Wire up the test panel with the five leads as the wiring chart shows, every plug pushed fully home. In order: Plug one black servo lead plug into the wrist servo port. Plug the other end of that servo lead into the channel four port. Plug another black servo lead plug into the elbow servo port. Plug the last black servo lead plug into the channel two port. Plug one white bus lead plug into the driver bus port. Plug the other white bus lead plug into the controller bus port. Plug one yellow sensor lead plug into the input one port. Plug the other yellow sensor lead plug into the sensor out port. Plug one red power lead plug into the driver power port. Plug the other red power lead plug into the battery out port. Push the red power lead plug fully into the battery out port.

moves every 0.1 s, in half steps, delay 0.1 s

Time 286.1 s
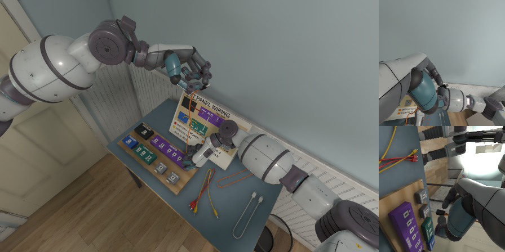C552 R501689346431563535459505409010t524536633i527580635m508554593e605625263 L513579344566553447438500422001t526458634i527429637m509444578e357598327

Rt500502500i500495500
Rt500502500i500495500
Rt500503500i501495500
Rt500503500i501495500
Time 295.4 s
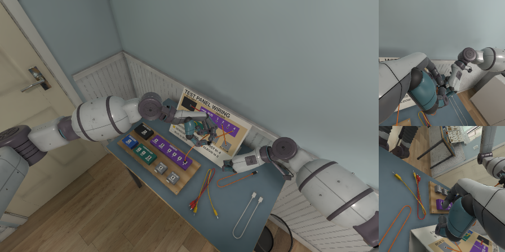C552 R555686335481589541405494470010t524537633i526580635m509554593e627610224 L523641338550561439422501437001t526458634i528430637m509444578e367628323

R587470483477530493500 L490578484505514504500e500532485
R578454484477528493500 L481572488506512502500t502488494i502511494e492526485
R560434487476528495500 L465564491506512502500t502486492i502513492
R540424492476530495500 L450560491505514504500t502489495i501509495
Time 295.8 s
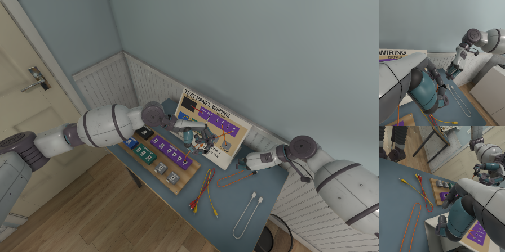C552 R573679331493595529401495491010t524537633i526580635m509554593e629604217 L520656335543564437417501445001t526458634i528430637m509444578e367634320

R524410497476530497500e506464495 L439542496505514504500t502488494i502511494
R513408498475528499500 L431532500506514502500i502510494
R506414500477526499500 L429524501504514501500t502489494
R504424501479524500500 L428520503503514503500t502487493i502512493e458494479
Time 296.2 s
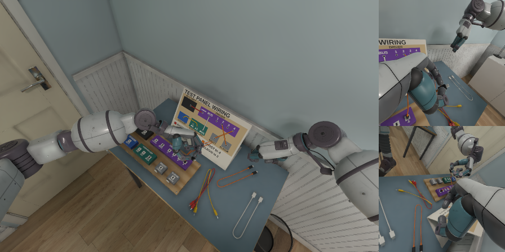C552 R579661329500599512401498513010t524537633i526580635m509554593e630597215 L507667334535568435411502454001t526458634i528430637m509444578e359638315

R502436501485518502500 L427522505505514504500t502485492i502514492e460490481
R502452501491512501500 L431528506506514502500t503483491i503515491e464496481
R500476500 L436540505505514504500t503481489i504517489
L442546505505514504500t503479489i504519488
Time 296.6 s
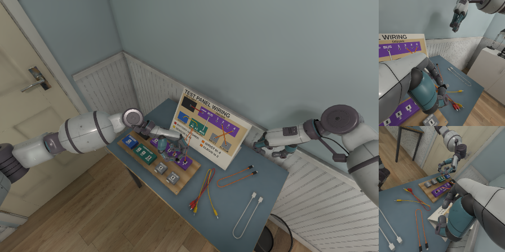C552 R580647328500600501404500528010t524537633i526580635m509554593e630593216 L491672335528571435407503463001t526458634i527430637m509444578e351637310

L450556506506514502500t502480489i501519487
L459564504504514501500t502483491i504516490
L465568504506514502500
L472570504506514502500t501485492i503514492e506516494
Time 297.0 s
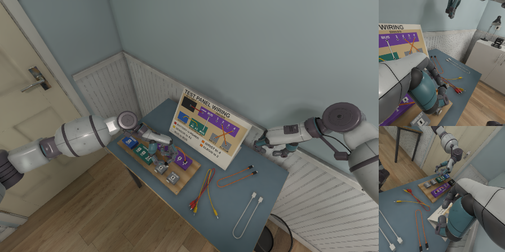C552 R580646328500600501404500528010t524537633i526580635m509554593e630593217 L479684335521574436404503472000t527457634i527430637m509444578e347641306

L477574501506512502500t501483491i503515491e512516495
L480574502506512502500t502481489i504517489e514520496
L483572501506512502500t502480488i504519488e518522497
L485570500506512502500e518522497
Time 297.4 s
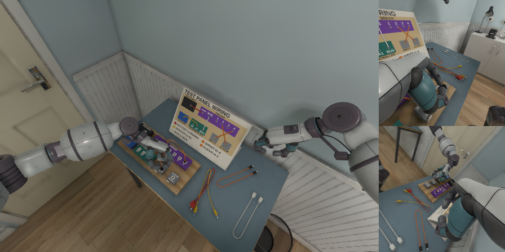C552 R580646328500600501404500528010t524537633i526580635m509554593e630593217 L473700336514576437402503482000t527457634i527429637m509444578e349645304

L491552501506508502500e515516498
L496538501504504501500e511512499
L497518501502502501500t501481489i503517489
L500504500t501485492i502514492m500500499
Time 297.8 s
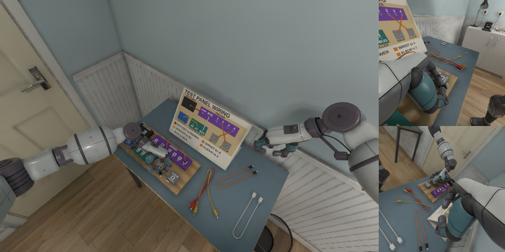C552 R580646329500600501404500528010t524537633i526580635m509554593e630593217 L471713336510578439401503488000t527457634i528430637m509444578e352649303

Lt500489494i501510494
Lt501490494
Li502509494
Lm500500501
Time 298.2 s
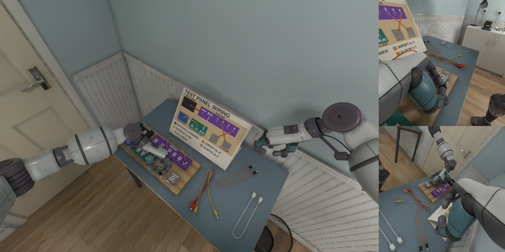C552 R580646328500600501404500528010t524537633i526580635m509554593e630593217 L471713336509579439401503489000t527458634i527430637m509444577e353649304

hold
R498500499
hold
hold
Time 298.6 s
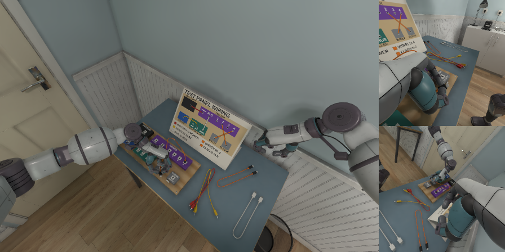C552 R580646328500600501404500528010t524537633i526580635m509554593e630593217 L471713336509579439401503489001t527458634i527429636m509444578e353649304

hold
hold
hold
L502514507501502498500t499492496i501507496
L502528513t499494497i501506497
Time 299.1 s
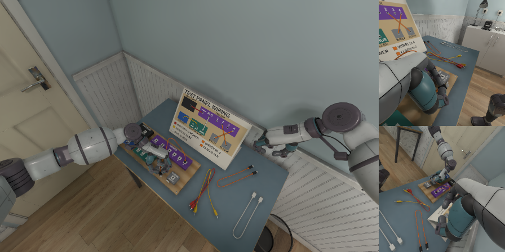C552 R580646328500600501404500528010t524537633i526580635m509554593e630593217 L471713336509579439401503489001t527458634i527429636m509444578e353649304

L504526508t500495498i501505498
L501516503t500496498i501504498m500500501
R500498500 L501516498t499496498m500501502
L499518496500500500500m500501503
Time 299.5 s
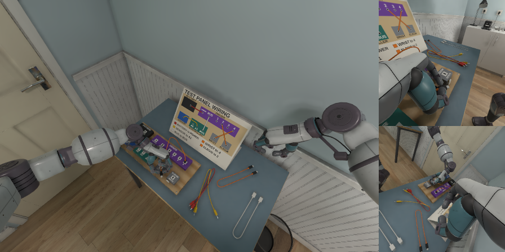C552 R580646328500600501404500528010t524537633i526580635m509554593e630593217 L471717338510579439401504490001t527458634i527430636m509444578e355651304

L499518496i500503499m500501503
L499518496
L499516496
hold
